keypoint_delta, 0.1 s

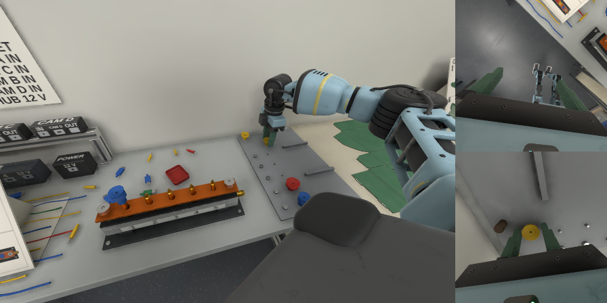R 159 410 560, -1 100 0, 23 0 -97, 41. L -399 150 -60, 0 100 0, 77 0 64, 110. Base. Head -40 40. Camera 442, 0 64 77, 100 0 0

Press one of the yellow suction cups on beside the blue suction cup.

R500500500504500483496500517 L500500500 B500500500
